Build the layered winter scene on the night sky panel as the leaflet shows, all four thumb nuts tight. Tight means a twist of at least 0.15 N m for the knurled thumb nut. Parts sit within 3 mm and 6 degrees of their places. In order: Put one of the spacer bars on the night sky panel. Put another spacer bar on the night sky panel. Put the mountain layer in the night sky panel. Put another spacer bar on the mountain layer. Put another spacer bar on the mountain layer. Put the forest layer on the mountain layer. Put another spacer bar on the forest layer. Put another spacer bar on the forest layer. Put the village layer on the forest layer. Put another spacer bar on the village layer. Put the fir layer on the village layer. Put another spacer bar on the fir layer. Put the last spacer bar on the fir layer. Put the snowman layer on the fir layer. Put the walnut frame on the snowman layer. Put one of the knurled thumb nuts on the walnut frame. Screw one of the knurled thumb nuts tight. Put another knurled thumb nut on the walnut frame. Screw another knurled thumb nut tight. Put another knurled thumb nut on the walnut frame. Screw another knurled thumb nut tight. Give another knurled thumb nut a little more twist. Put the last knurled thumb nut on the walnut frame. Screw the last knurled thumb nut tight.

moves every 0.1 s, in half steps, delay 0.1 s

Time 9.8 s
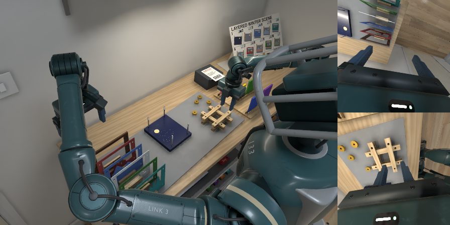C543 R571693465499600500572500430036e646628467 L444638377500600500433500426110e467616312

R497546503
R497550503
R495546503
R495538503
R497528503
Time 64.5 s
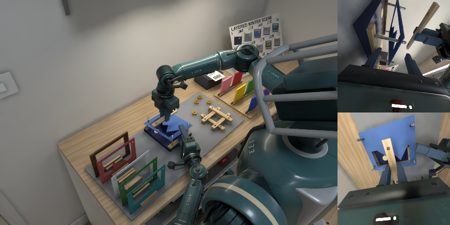C543 R501689439499600500571501429017e574623457 L518702436472499596500400499064e510708312

R499532455
R501542473
R503540487
R503530495
R503516497
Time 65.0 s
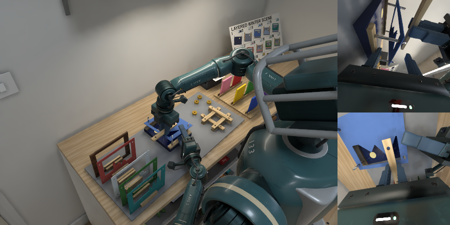C543 R501698429500600500570501429017e570627455 L518702436472499596500400499064e510708312

hold
hold
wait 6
R500502500
R500506500
R500510500
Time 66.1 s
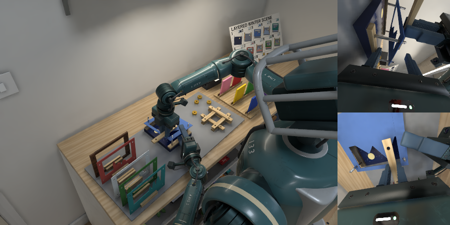C543 R502700429499600500571501429017e570628455 L518702436472499596500400499064e510708312

R500510500
R500510500
R500512500
R500512500
R500510500
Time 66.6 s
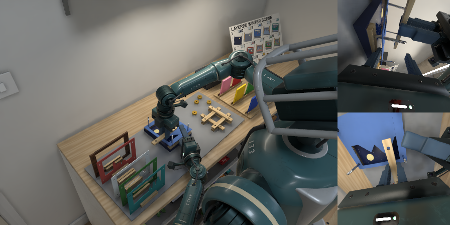C543 R502703429500600500571500429017e570629455 L518702436472499596500400499064e510708312

R500508500
hold
hold
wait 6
L501500498
L505500495
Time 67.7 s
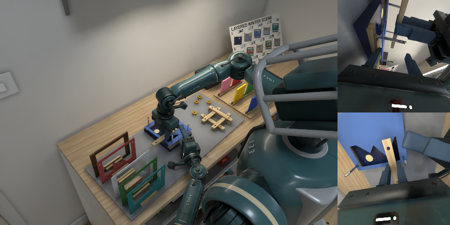C543 R502705429500600500571500429017e570630455 L518702436472499596500400499064e510708312

L508500492
L510500489
L512500489
L512500489
L512500489
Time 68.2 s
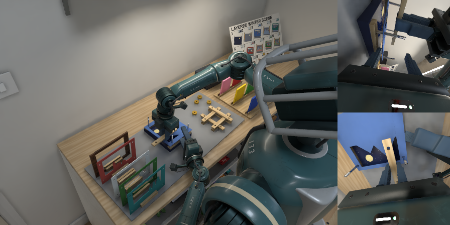C543 R502705429500600500571500429017e570630455 L521702433472499596500400499064e511708310

L510500491
L507500494
L503500495
L501500498
hold
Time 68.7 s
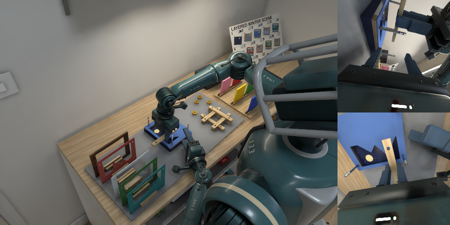C543 R502705429500600500571500429017e570630455 L523702431472499596500400499064e512709308

hold
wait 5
R499486504e500486498
R496472509
R493460514
R493456522
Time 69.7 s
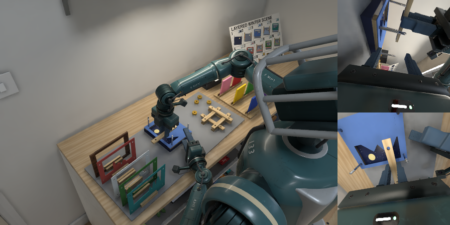C543 R501701430499600500571500429017e570628455 L523702431472499596500400499064e512709308

R489464540
R485478553
R480490561
R481500563
R483502564
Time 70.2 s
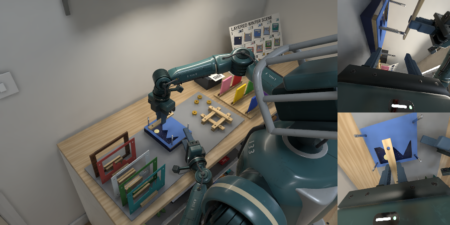C543 R497694443500600500571500429017e571626455 L523702431472499596500400499064e512709308

R483500562
R482502560
R485508553
R488512536
R494514518
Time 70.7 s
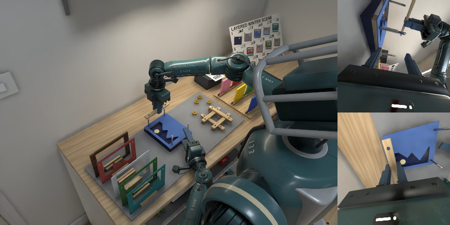C543 R493695459500600500570500429017e567630453 L523702431472499596500400499064e512709308

R498512509
R498508507
hold
hold
R500500500
hold
